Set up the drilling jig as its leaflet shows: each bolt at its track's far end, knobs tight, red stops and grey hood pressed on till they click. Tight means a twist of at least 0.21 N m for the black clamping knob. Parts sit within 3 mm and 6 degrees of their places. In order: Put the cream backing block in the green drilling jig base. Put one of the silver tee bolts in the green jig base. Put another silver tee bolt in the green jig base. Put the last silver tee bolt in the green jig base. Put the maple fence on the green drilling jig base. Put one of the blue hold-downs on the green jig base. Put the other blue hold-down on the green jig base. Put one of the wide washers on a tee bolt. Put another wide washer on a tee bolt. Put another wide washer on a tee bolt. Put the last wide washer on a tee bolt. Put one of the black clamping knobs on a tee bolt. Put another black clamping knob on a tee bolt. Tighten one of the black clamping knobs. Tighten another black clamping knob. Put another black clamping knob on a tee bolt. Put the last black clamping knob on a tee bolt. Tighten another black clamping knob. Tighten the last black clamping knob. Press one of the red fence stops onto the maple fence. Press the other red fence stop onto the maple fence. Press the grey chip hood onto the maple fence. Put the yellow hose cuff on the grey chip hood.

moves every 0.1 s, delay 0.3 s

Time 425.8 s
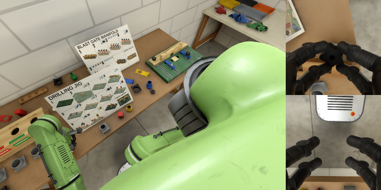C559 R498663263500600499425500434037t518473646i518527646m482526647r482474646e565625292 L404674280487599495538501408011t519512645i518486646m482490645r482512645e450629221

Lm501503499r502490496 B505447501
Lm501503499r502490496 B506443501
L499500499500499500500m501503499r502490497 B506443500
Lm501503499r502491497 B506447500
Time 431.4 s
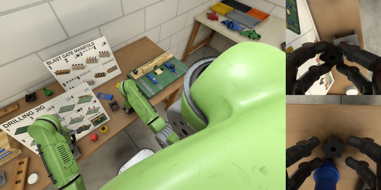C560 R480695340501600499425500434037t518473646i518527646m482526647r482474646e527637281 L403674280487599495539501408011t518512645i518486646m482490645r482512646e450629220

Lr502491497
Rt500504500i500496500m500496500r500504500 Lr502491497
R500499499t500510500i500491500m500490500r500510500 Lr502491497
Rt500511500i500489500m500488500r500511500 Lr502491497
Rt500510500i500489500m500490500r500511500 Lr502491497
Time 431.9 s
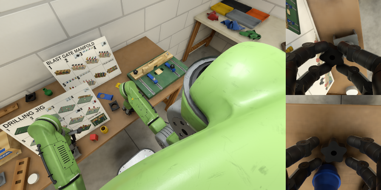C560 R480697340501600499425500434037t518473646i518527646m482526647r482474646e527637281 L404674280487599495539501408011t518512645i518486646m482490645r482512646e450629220

Rt500503499i500496499m500495498r500504499 Lr502491497
Rt500507497i500489496m500491496r500509496 Lr502491497
Rt500511495i500484493m500487494r500512494 Lr502491497
Rt500509496i500488495m500492497r500508496 Lr502491497
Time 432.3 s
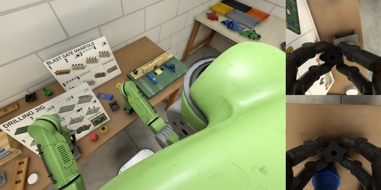C560 R480697340501600499425500434019t518483647i518519647m482515647r482486647e527637281 L403674280487599495539501408011t518512645i518486646m482490645r482512646e450629220

Ri500488495m500495498r500505498 Lr502491497
Rm500497498 Lr502491497
Lr502491497
Lr502491497
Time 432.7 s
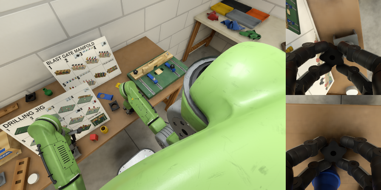C560 R480697340501600499425500434018t519484646i518518646m482511644r482489644e527637281 L403674280487599495539501408011t518512645i518486646m482490645r482512646e450629220

Lr502491497
R501496499 L500499498500496500500r502491497
R501487500 L500499496500487500500r502491497
R501475500 L500500494500480500500r502491497
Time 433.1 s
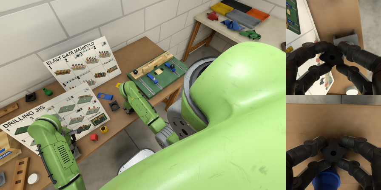C560 R480697340501600499425500434018t519484646i518518646m482511644r482489644e527637281 L404674280487599495539501408011t518512645i518486646m482490645r482512646e450629220

R500463499i500487495m500496499r500503499 L501500494500481500500r502491497
R500457499500496500500t500510496i500485494m500494499r500505498e497485504 L501500495500486500500t499494497i500516492r502490496
R500459499500489500500t500511495i500483493m500493498r500507497 L501500496t499495498i500515494r502491497
R500466498499479499500t500513494i500481491m500491496r500509496 Lr502491497
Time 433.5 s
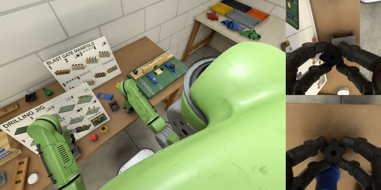C560 R480692340501600499425500434018t519484646i518518646m482511644r482489644e527636281 L404674279488599493553500415011t518513645i518486646m482490645r482512646e450629220

R499479498499467499500 Li500515493r502491497
R499490497500460500500i500481492m500492497 Lr502491497
R499495497500457500500i500482493 Lr502491497
R499495496500457500500 Lr502491497
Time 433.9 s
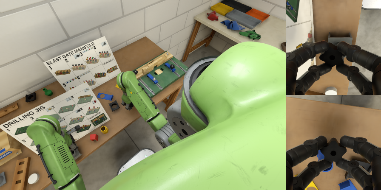C560 R480675340501600500437500423017t519484646i518517646m482511644r482489644e526630282 L404675278489599491563500423011t518513645i518486646m482490645r482512646e450629220

R499495497500457500500 Lr502491497
R499495497500457500500i500481492r500508497 Lr502491497
R499495496500458500500 Lr502491497
R499495496500458500500 Lr502491497
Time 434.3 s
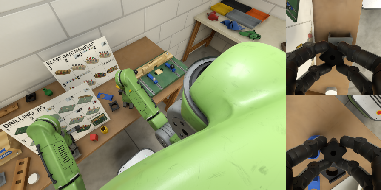C560 R480672340501600500492500400017t519484646i518517646m482510644r482489644e526627282 L404675278489599491563500423011t518513645i518486646m482490645r482512646e450629220

R499495497500457500500 Lr502491497
R499494497500457500500 Lr502491497
R500495497500458500500 Lr502491497
R500495497500461500500 Lr502491497
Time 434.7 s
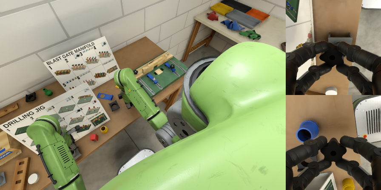C560 R479670340501600500552500415017t519484646i518517645m482510644r482489644e526623281 L404675278489599491563500423011t518513645i518486646m482490645r482512646e450629220

R500496497500468500500t499513494i501480491m501493497r501508497 Lr502491497
R499496498500476501500 Lr502491497
R500498498500484501500 Lr502491497
R500498499500491500500i501481492m501493498r501508497 Lr502491497
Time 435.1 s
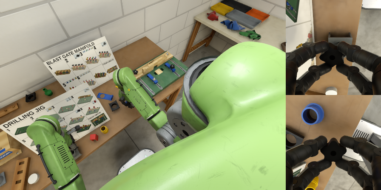C560 R478668340501600501594499465017t519484646i518517645m482510644r482489644e527619281 L404675278489599491563500423011t518513645i518486646m482490645r482512646e450629220

R501499499t499509496i501486494m501498499r501503499 Lr502491497
Ri501487495m501499500r501502500 Lr502491497
Ri501486495m501499500r501502500 Lr502491497
Ri501486494m501498499r501502499 Lr502491497
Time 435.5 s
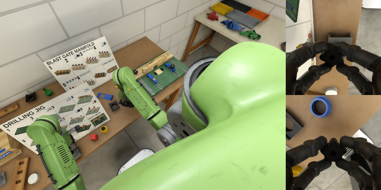C560 R477667340500600501599500486017t519484645i518517645m482511645r482489644e527618281 L404675278489599491563500423011t518513645i518486646m482490645r482512646e450629220

Lr502491497 B500499500
Lr502491497 B500495500
Lr502491497 B501489500
Lr502491497 B502482500
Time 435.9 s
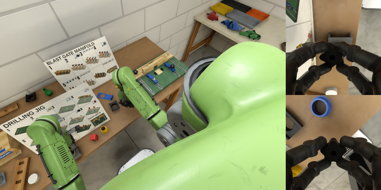C560 R477667339500600501599500485018t518483645i518517645m482511645r482489645e527618281 L404675278489599491563500423011t518513645i518486646m482490645r482512646e450629220

Lr502491497 B503475500
Lr502491497 B504469500
L503499502r502491497 B504464500
Lr501491497 B504458500
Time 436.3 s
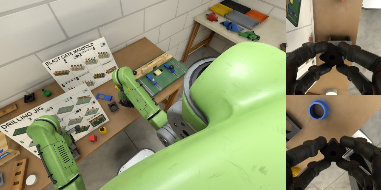C559 R478667340501600501599499485018t518483645i518517645m482511645r482488644e529618283 L404675279489599492563500423011t518513645i518486646m482490645r482512646e452629223

Lr501491497 B505453501
Lr501491497 B506448501
Lr501491497 B506444500
Lr501491497 B506440500
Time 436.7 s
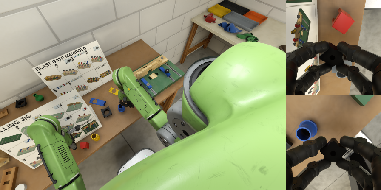C559 R477667340501600501599500485018t518483645i518517645m482511645r482488644e527618281 L404675278489599491563500423011t518513645i518486646m482490645r482512646e450629221

Lt500494498r501491497 B507438501
Lr501491497 B508435501
Lr501491497 B508434500
Lr501491497 B507433500
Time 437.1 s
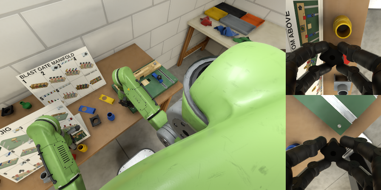C559 R477667340501600501599500485018t518483645i518517645m482511645r482488644e530618284 L404675278489599491563500423011t518513645i518486646m482490645r482512646e452629223

Lr501491497 B507433500
Lr501491497 B507433501
Lr501491497 B507434501
Lr501491497 B507436500
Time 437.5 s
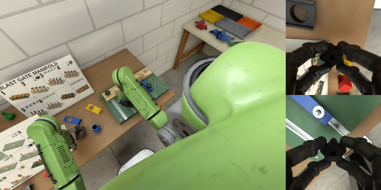C560 R477667339500600500599500485018t518483645i518517645m482511645r482488644e527618280 L404675278489599491563500423011t519512645i518486646m482490645r482512646e450629220

Lr501491497 B507439500
Lr502491497 B507442500
Lr502491497 B506445501
Lr502491497 B505449501
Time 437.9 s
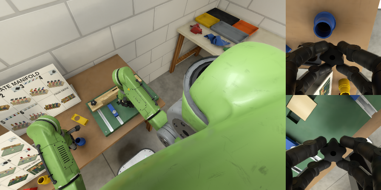C560 R477667339500600500599500485018t518483645i518517645m482511645r482488644e529618283 L404675278489599491563500423011t519512645i518486646m482490645r482512646e451629222

Lr502491497 B505455500
Lr502491496 B505460500
Lr502491496 B504466500
Lr502491497 B503471500
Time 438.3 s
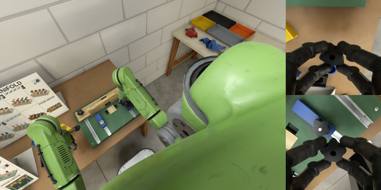C560 R477668339500600500599500485018t518483645i518517645m482511645r482488644e527618280 L404675278489599491563500423011t519512645i518486646m482490645r482512646e449629220

Lr502491497 B502478500
Lr502491497 B501484500
Lr502491497 B501491500
Lr502491497
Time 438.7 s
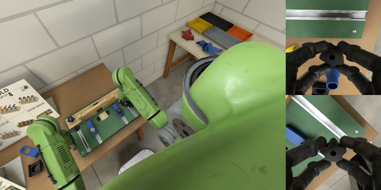C560 R477667339500600500599500485018t518483645i518517645m482511645r482488644e527618281 L403675278489599491563500423011t519512645i518486646m482490645r482512646e450629220

Lr502491497
Lr502491497
Lr502491497
Lr502491497
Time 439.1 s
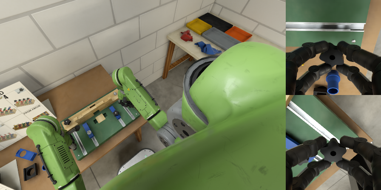C560 R477667339500600500599500485018t518483645i518517645m482511645r482488644e526618280 L403674278489599491563500423011t519512645i518486646m482490645r482512646e449629220

Lr502491497
Lr502491497
Lr502491497
Lr502491497
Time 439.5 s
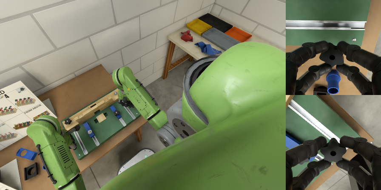C559 R477667340501600501599500485018t518483645i518517645m482511645r482488644e527618281 L404675278489599491563500423011t519512645i518486646m482490645r482512646e450629221

Lr502491497
L501499500r502491497
R495498505501493500500 L507496507502501502500r502491497
R488499513503484499500 L515495516505502504500r502491497
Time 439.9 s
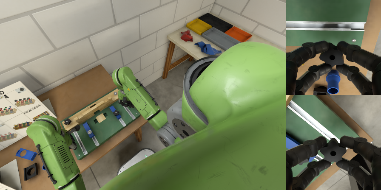C560 R477667340500600501599500485018t518483645i518517645m482511645r482488644e527618281 L404675278489599491563500423011t519512645i518486646m482490645r482512646e449629220

R480501520505475499500t500511495i501485494m501497499r501503499 L524496525507503505500r502491496
R476503524505468500500t500512495i501483493m501496499r501505499 L530497530509504506500r502491496
R473503526506465501500t500514494i501481492m501494498r501507498 L530498529509504506500t499494497i500516492m501504498r502490496
R472503527507464502500i501480491m501493497r501508497 L526500524508504505500t499493497i500518491m501506498r502488496
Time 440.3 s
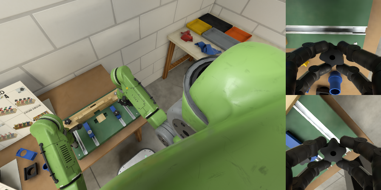C559 R474667342501600502600499496018t518483645i518517645m482511645r482488644e525617283 L406674282486599495562505422011t519512645i518486646m482490645r482512646e450630220

R472503528507464503500i501480491m501493497r501507497 L518504516506503503500t499491496i500520490m500508497r502486495
R472503528506465503500i501481491r501507497 L510508508504502501500i500521490r502485494
R475503526505468503500 L504507502t499492497i500519491m501507498r502487495
R480504523505472504500i501481492m501494498r501507498 Lt499495498i500515493m501503499r502491497
